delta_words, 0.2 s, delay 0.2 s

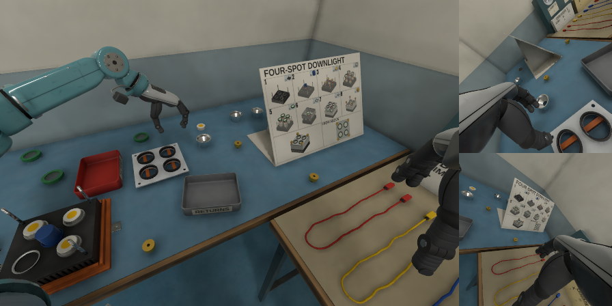R 208 190 117, 0 100 0, 46 0 89, 96, tips 15 -12 123, 21 106 124, 4 106 125. L -181 330 503, 0 100 -1, -88 0 -47, 54, tips 15 -12 124, 22 -81 126, 4 -81 126. Base. Camera 440, 0 66 75, 100 0 0

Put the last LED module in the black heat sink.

R right 0 L right 30 down 25 away 69 ccw 17 close 1t501500501i500500500m500500500
